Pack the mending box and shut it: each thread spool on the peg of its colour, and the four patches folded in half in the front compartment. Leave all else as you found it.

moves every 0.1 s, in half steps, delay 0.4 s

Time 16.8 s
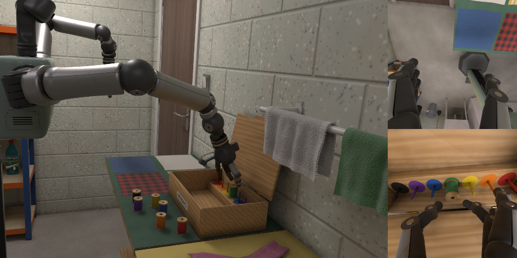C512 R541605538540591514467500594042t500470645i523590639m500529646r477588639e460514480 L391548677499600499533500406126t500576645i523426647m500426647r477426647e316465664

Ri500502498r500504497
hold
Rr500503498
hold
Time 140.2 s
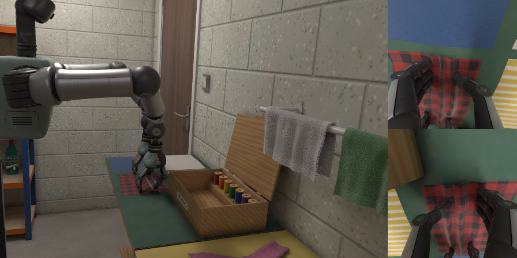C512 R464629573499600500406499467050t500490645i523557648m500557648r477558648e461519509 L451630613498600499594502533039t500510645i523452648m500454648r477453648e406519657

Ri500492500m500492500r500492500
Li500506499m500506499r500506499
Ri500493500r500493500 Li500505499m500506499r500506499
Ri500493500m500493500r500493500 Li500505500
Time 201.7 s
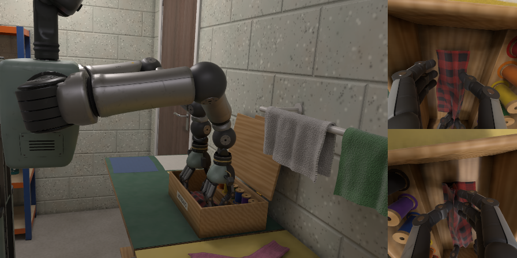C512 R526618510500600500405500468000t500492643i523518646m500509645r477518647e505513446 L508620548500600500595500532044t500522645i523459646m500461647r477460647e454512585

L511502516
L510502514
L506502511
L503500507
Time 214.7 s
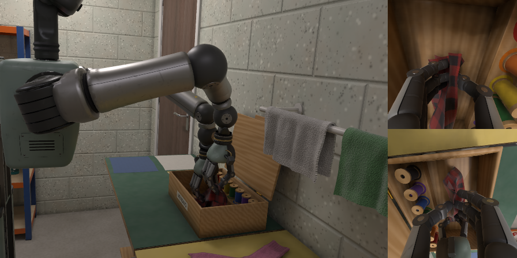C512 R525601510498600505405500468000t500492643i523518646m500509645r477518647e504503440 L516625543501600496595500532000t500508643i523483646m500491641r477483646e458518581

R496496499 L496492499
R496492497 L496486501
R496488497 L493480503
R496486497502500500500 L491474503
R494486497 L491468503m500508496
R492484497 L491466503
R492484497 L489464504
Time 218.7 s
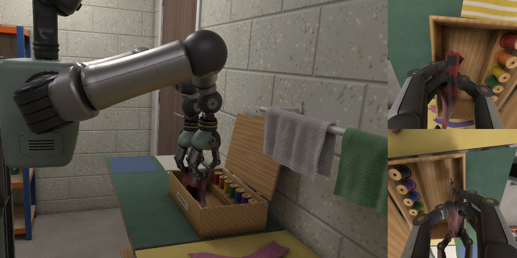C512 R511590506498600505405500468000t500492643i523518646m500509645r477518647e503497431 L500601543501600495595500532000t500509643i523483646m500491641r477483646e446503592

R515516505 L512512502
R515516505 L511512504
R517516505 L511514504
R517516505 L511512504
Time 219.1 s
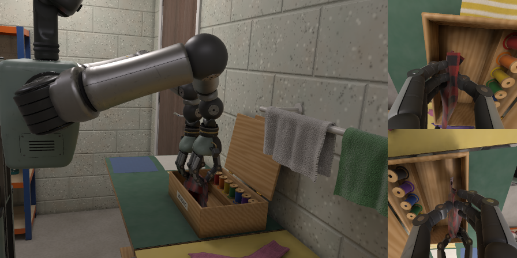C512 R513595506498600505405500468000t500492643i523518646m500509645r477518647e503499433 L502606544501600495595500532000t500509643i523483646m500491641r477483646e447506591

R515516505 L511512504
R515516505 L512512502
R515516505 L512512502e510504490
R515514507500502498500 L511512504
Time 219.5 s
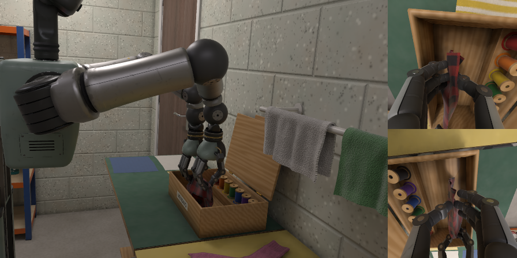C512 R517599508498600505405500468000t500492643i523518646m500509645r477518647e504502435 L505609545501600495595500532000t500509643i523483646m500491641r477483646e449508590

R515514507 L511512504
R515516505 L512512502
R517516505 L511512504
R515516505 L511512504
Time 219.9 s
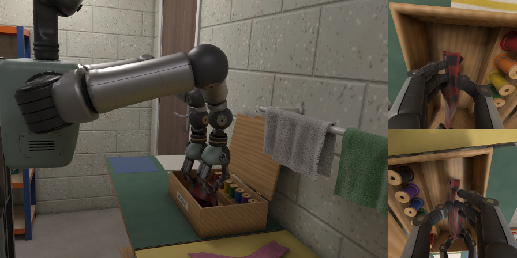C512 R521602509498600505405500468000t500492643i523518646m500509645r477518647e504504438 L508612546501600495595500532000t500509643i523483646m500491641r477483646e451509588

R515516505 L510512504
R515516505 L511512504
R515516505 L511512504
R513512504 L510510502
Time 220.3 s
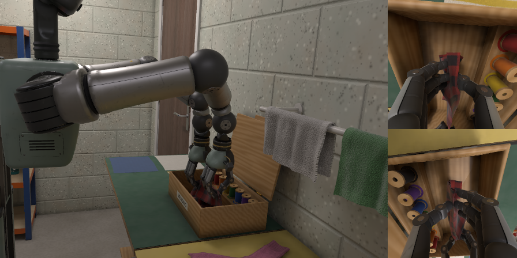C512 R525606511499600505405500468000t500492643i523518646m500509645r477518647e505507441 L511615547501600495595500532000t500509643i523483646m500491641r477483646e453511587

R511510504 L506508501
R506508501 L504506501
R504504501 L502502500
hold
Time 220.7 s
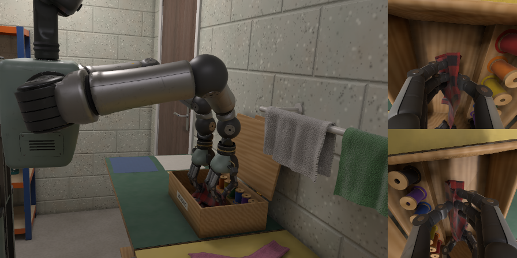C512 R529610512499600505405500468000t500492643i523518646m500509645r477518647e505509443 L514618548501600495595500532000t500509643i523483646m500491641r477483646e454513585

hold
hold
hold
hold
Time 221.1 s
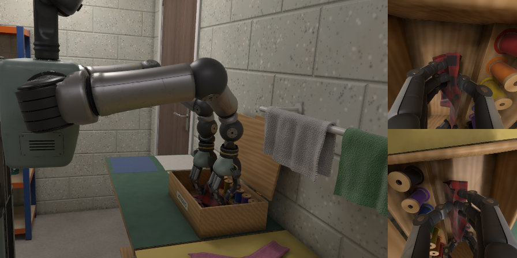C512 R531612512499600505405500468000t500492643i523518646m500509645r477518647e505510444 L515620549501600495595500532000t500509643i523483646m500491641r477483646e455514585

hold
R496498497499500504500
R494498497497498506500 L498498500498500502500
R490500496497498508500 L498498500497500506500
R489500496496498511500 L498498500497500506500
R487498494495500515500 L498498498497502508500
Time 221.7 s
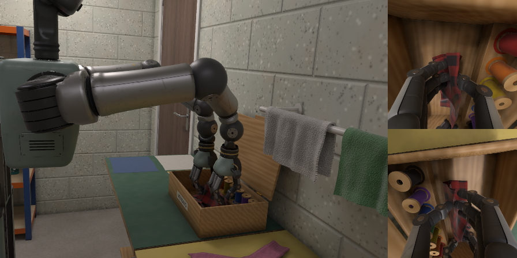C512 R531612512498600505405500468000t500492643i523518646m500509645r477518647e505511445 L515620549502600496595500532000t500509643i523483646m500491641r477483646e455514585

R483498495495500519500 L498498500496502510500
R483500495495498519500 L496500499496500511500
R483502493495498519500 L496500501495500515500
R481504493494498521500 L496498499495500515500
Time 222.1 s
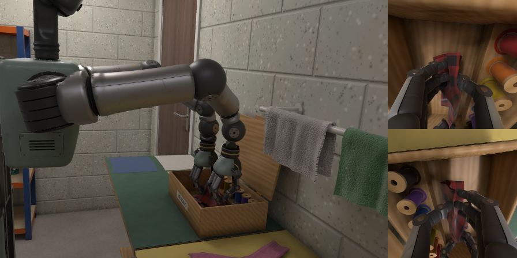C512 R529612512491600502406492467000t500492643i523518646m500509645r477518647e504511448 L515620549498600493595504532000t500509643i523483646m500491641r477483646e456514583

R479506490494498521500 L496498499496500513500
R479508492495498519500 L496500499496502511500
R479510492495498519500 L496500499496502510500
R481510493495498517500 L496500499497500508500
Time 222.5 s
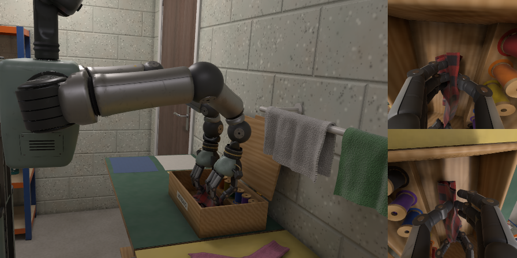C512 R526612511476597499408477467000t500492643i523518646m500509645r477518647e503514454 L514620549488599490594514531000t500509643i523484646m500491641r477483646e459516579

R483508493496500513500 L496500499499500506500
R487506496498500510500 L496498499499500504500
R490504496499500508500
hold
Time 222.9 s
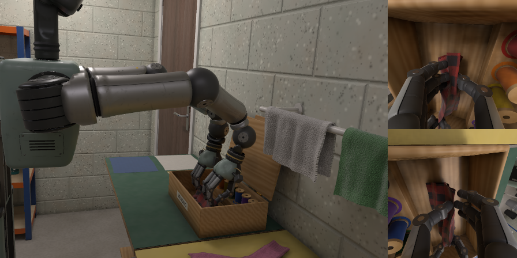C512 R521614509462592495413462467000t500492643i523518646m500509645r477518647e501518461 L514620549480597487593523530000t500509643i523484646m500491641r477483646e461517574

R494498497
hold
hold
hold
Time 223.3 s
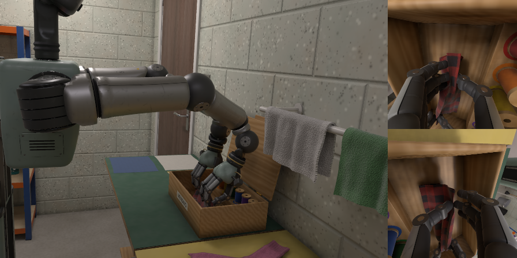C512 R520615509456589493416456468000t500492643i523518646m500509645r477518647e499520465 L514620549478597487592525530000t500509643i523484646m500491641r477483646e462517573

hold
R495500495
hold
hold
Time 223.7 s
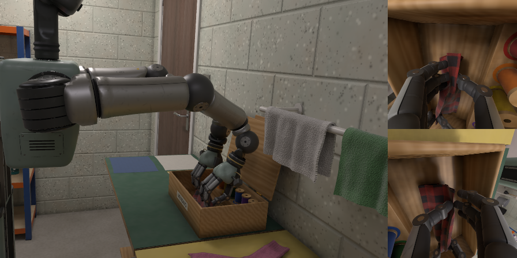C512 R520615509456589493416456468000t500492643i523518646m500509645r477518647e499520465 L514620549478597487592525530000t500509643i523484646m500491641r477483646e462517573

hold
R496500497
R498502498500498502500e495502515
R498506498499498504500e488502522
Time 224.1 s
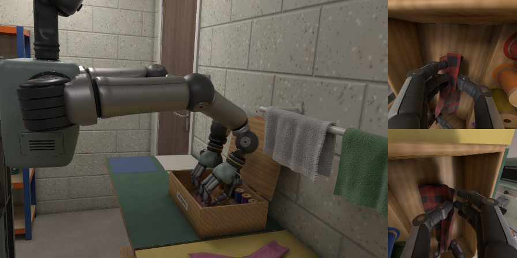C512 R519615509456589493416456468000t500492643i523518646m500509645r477518647e499520464 L514620549478597487592525530000t500509643i523484646m500491641r477483646e462517573

R498508498499500504500
R502512498499500504500
R504514499499500504500 L496500497
R504512499500500500500
R504512501503500496500
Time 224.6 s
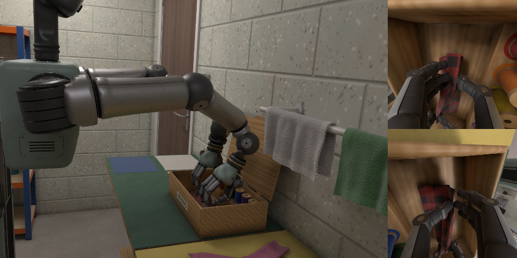C512 R520616509454588492417454467000t500492643i523518646m500509645r477518647e498520467 L514620549478597487592525530000t500509643i523484646m500491641r477483646e462517573

R504510499503500492500
R506508499502502488500
R506506499502502486500
R508502501505502485500
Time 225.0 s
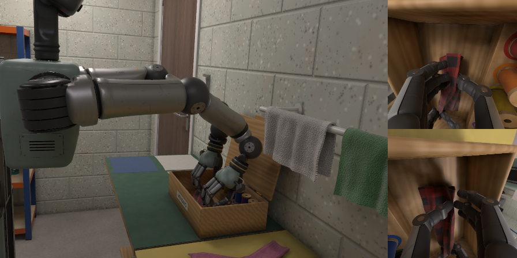C512 R521619509453588492418453467000t500492643i523518646m500509645r477518647e497524470 L514620549478597487592525530000t500509643i523484646m500491641r477483646e462518573

R506500503505500485500
R506500501502500488500e508506489
R504500501501502492500
R502500500501502494500
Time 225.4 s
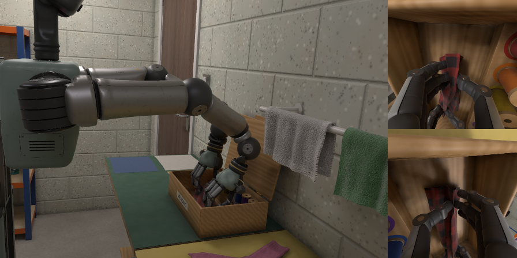C512 R523622510460592494414461467000t500492643i523518646m500509645r477518647e500522464 L514620549478597487592525530000t500509643i523484646m500491641r477483646e462518573

R498498498501500496500
hold
hold
hold
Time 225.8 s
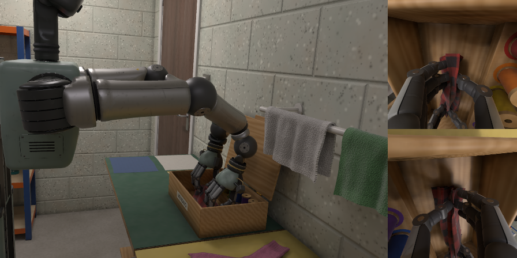C512 R525622510468595496411468467000t500492643i523518646m500509645r477518647e501522460 L514620549478597487592525530000t500509643i523484646m500491641r477483646e462518573

R496492499500500498500 L496496499
R496486497503500496500 L496494499
R494478497503500494500 L494488497501500496500
R495472495501500492500 L493484495
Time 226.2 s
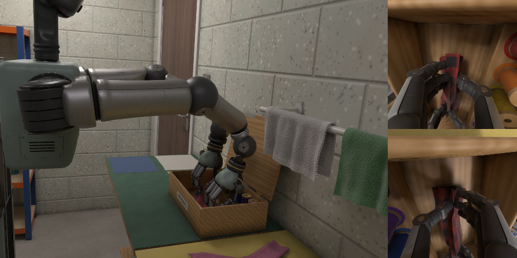C512 R525622510469595496411469467000t500492643i523518646m500509645r477518647e501522460 L514620549478597487592525530000t500509643i523484646m500491641r477483646e462518573

R492464497502502490500 L492482497503500494500
R490458496504502489500 L490480496503498494500
R490454496504500489500 L489474496503498492500
R490454496502500488500 L487468494504500490500
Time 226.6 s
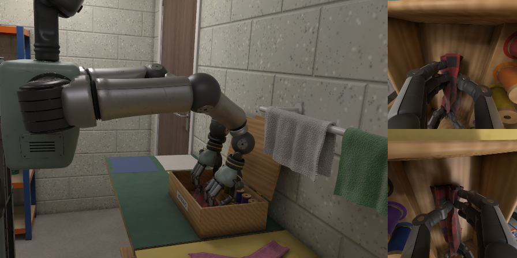C512 R525618510473596497410473467000t500492643i523518646m500509645r477518647e503518455 L513618549479597487593524530000t500509643i523484646m500491641r477483646e460516575

R489456496502502488500 L483464493504500490500
R485458493504502489500 L481460493504500489500e480470523
R483458493504500490500 L479460492504500489500e478468523
R481460493504500490500 L479462492504498490500
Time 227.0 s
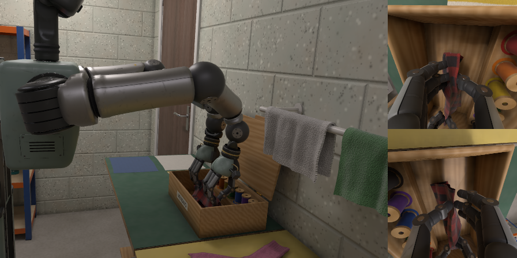C512 R524609510481598500407482467000t500492643i523518646m500509645r477518647e504511447 L512613548485598489593518531000t500509643i523484646m500491641r477483646e457512580

R479460490503500492500 L479468494503498492500
R477460490503500492500 L481468493503500492500
R475462490502500490500 L477468492503500492500
R475464490502500490500 L473468491503500492500
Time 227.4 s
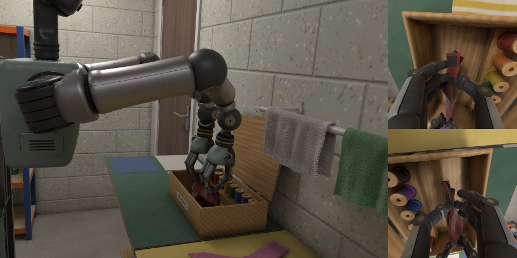C512 R521600509489599502406491467000t500492643i523518646m500509645r477518647e504504440 L508605546493599492594509532000t500509643i523484646m500491641r477483646e451505586

R469470489501500494500e493474481 L467472490503500492500
R464478486501500496500e491470484 L464476488
R462490485e492478486 L462486487
R460500485 L464494486
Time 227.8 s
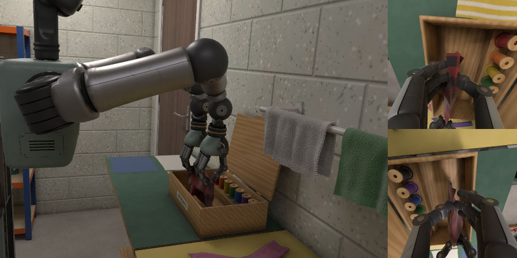C512 R516592507496600504406498467000t500492643i523518646m500509645r477518647e503499434 L503598545499600494595503532000t500509643i523484646m500491641r477483646e447501590

R458502485 L464498486502500500500
R458502485 L464498488
R464502486498500500500 L467498490
R469502489 L473498491
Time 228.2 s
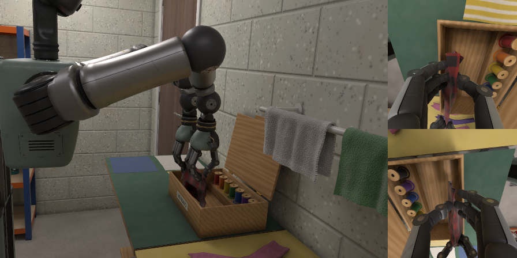C512 R508590504498600505406500467000t500492643i523518646m500509645r477518647e502494431 L496595543501600495595501532000t500509643i523484646m500491641r477483646e443499594

R477500492 L481498493
R485500493 L487498496
R493500495 L492498497502500500500
hold
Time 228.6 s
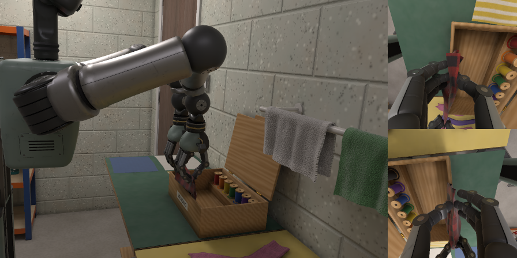C512 R501590502499600504406500467000t500492643i523518646m500509645r477518647e502494429 L489595540501600496595500532000t500509643i523484646m500491641r477483646e441499595

hold
hold
hold
hold
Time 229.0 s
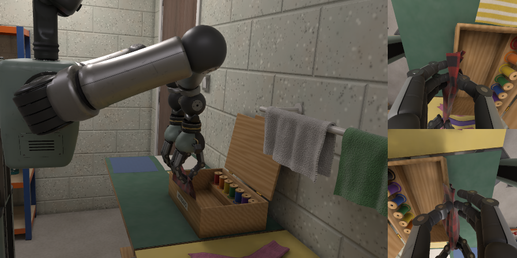C512 R499591501498600504406500467000t500492643i523518646m500509645r477518647e502494428 L488595540501600497595500532000t500509643i523484646m500491641r477483646e441499595

R498498500
R498498502
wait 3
R498500498 L498500498
R498504498 L496502497500500502500
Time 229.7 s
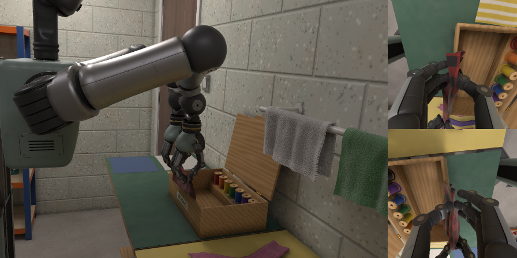C512 R499591501498600504406500467000t500492643i523518646m500509645r477518647e502494428 L488595540501600497595500532000t500509643i523484646m500491641r477483646e441499595

R496508497500502502500 L496504497497500504500
R494510497497502504500 L496506499497500506500
R492514497497500506500 L496508499497500506500
R492516497497500506500 L496508497497500508500
R492518497497500506500 L496512497496500511500
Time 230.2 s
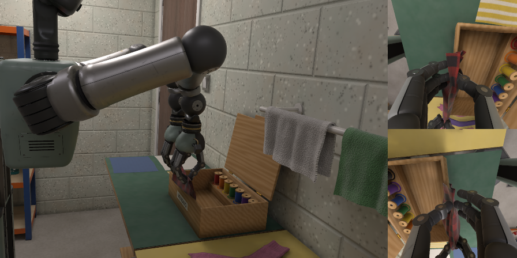C512 R499591501498600504406499467000t500492643i523518646m500509645r477518647e502495428 L487595540500600496595501532000t500509643i523484646m500491641r477483646e441499595

R492518497499500506500 L496516497496502511500
R492518497500500500500 L496516497499500504500
R492518497503500492500 L496516497501500496500
R492518497504500487500 L496514497504500490500
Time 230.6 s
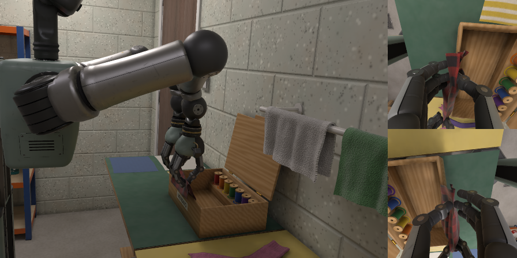C512 R498595501494600501405495468000t500492643i523518646m500509645r477518647e503498430 L487597540494600494594507532000t500509643i523484646m500491641r477483646e443501594

R492518499505502485500 L496512499504500490500e500500500
R494520499505500485500 L498510500504500490500
R494520499507500485500 L498508500501500492500
R494516497506500487500 L498506500501500494500
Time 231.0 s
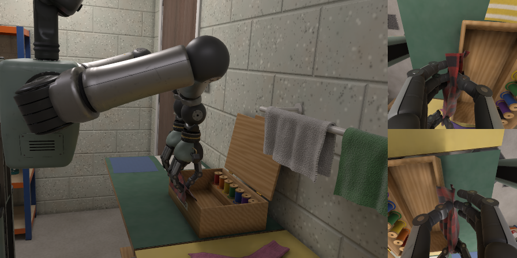C512 R497599500496600502405497468000t500492643i523518646m500509645r477518647e504500430 L487601539493599493594509532000t500509643i523484646m500491641r477483646e444503595

R496510497504500489500e499498506 L498504500503498494500
R496508499503500492500 L498502498
R496506499503500494500 L498502498500500498500
hold
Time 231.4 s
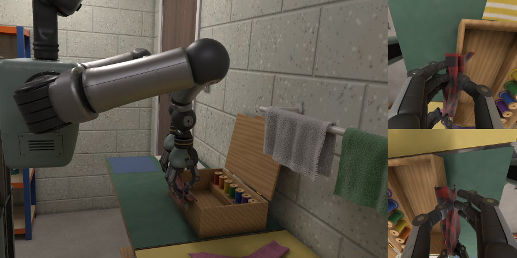C512 R496604500507600506406509468000t500492643i523518646m500509645r477518647e504501430 L487604539499600495595503532000t500509643i523484646m500491641r477483646e443503595

hold
hold
hold
hold
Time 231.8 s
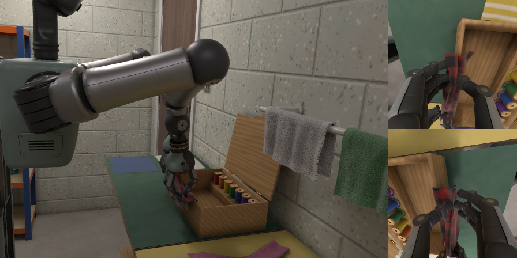C512 R496606500512599508406514469000t500492643i523518646m500509645r477518647e504501431 L487605539501600496595500533000t500509643i523484646m500491641r477483646e443504595

hold
hold
hold
R498496500 L498498500
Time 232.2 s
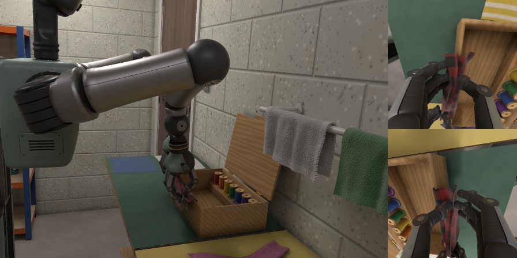C512 R496606500512599508406514469000t500492643i523518646m500509645r477518647e504501431 L487605539501600496595500532000t500509643i523484646m500491641r477483646e443504595

R500492500498500502500 L498496500
R502488500497500506500 L500494500500500502500
R502484500499500506500 L500494500
R504480501499500508500 L502492498499500504500
R504476501496500510500 L502490498499500506500
R504476501496500510500 L502490500499502506500
R502476500496500510500 L502490502499502504500
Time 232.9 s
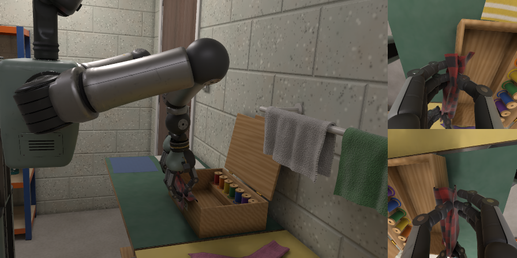C512 R496604500510599507406512468000t500492643i523518646m500509645r477518647e504500430 L487604540500600496595501533000t500509643i523484646m500491641r477483646e443503595

R504476501496500510500 L500492500499500504500
R504474501496500510500 L500490500497500504500
R504474501496500510500 L502490500497500504500
R504476503496500510500 L504490501499500506500
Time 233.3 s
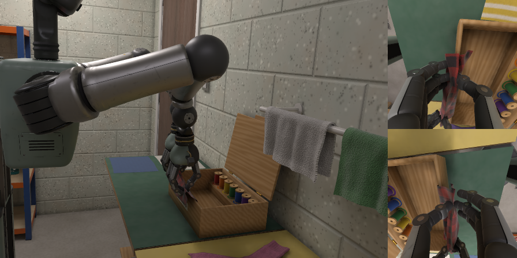C512 R497599501503600505405505468000t500492643i523518646m500509645r477518647e503498430 L488602540497600495595505532000t500509643i523484646m500491641r477483646e444503594

R506478503496500511500 L506490501498500510500e511490484
R510480502496500513500 L510488504496500511500e512484478
R514488502494498513500 L515490505496502513500e519490473
R515498505493498515500 L517496505496502513500e523494470
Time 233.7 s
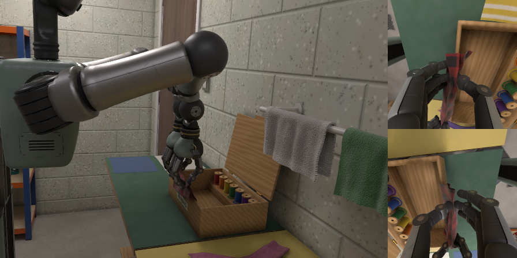C512 R498594501496600502405497468000t500492643i523518646m500509645r477518647e503496430 L488601540493600494595508532000t500509643i523484646m500491641r477483646e444502594

R515508507495500515500 L513506504496500511500e521500475
R511514504496500513500 L508512501
R504518501496500510500 L498516498500500498500
R498520500499500506500 L490514496501500494500
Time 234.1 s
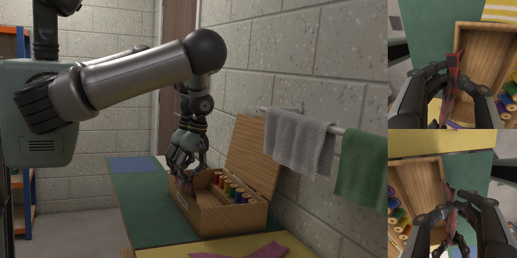C512 R501591502486599498406486468000t500492643i523518646m500509645r477518647e502496433 L491599541484598492594518531000t500509643i523484646m500491641r477483646e447499589

R494520499499500504500 L487512496501500494500
R494516497499500504500 L490510496503500496500
R496510497 L494508499503498496500
R498506498 L496506499
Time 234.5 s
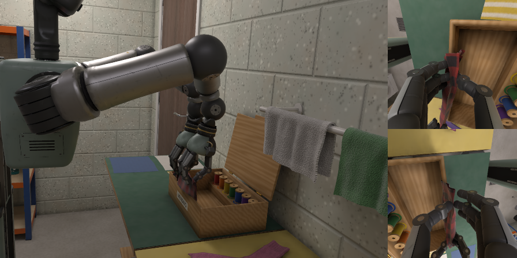C512 R503594503477597495408477468000t500492643i523518646m500509645r477518647e503500437 L492602541482598490593520530000t500509643i523484646m500491641r477483646e448501588

R498504498
hold
hold
L498498498
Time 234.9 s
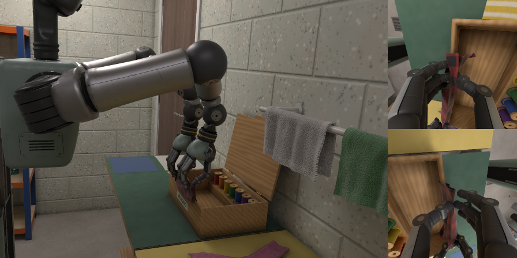C512 R502598502475597495409474468000t500492643i523518646m500509645r477518647e504502437 L491604541485598492593517531000t500509643i523484646m500491641r477483646e448502589

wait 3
R496498499500500498500 L496498499501500496500
R494498497501500494500 L494498497501500494500
R492500497502500490500 L492498497504500490500
R490502496504500487500 L490500496507500485500
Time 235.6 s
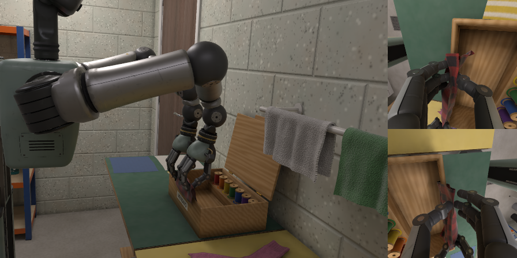C512 R502598502475597495409475468000t500492643i523518646m500509645r477518647e504502437 L491604541485598492593517531000t500509643i523483646m500491641r477483646e448502589

R489502496507500483500 L489498496507500481500
R489502496507500481500e499490482 L487498496506500479500
R487502496508500479500 L487500496506500477500
R487504496508500479500 L489500496508498477500
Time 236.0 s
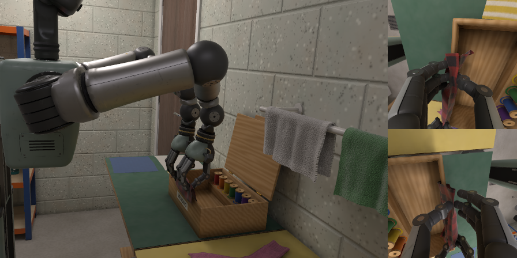C512 R501598502480598496407480468000t500492643i523518646m500509645r477518647e504501435 L490604541490599493594511532000t500509643i523484646m500491641r477483646e446501591

R487506496508500479500 L489500494508498477500
R489508494508502477500 L489500494508500477500
R489508494510502477500 L489502496508500479500m500508496
R489508494508500477500 L489502496508500479500
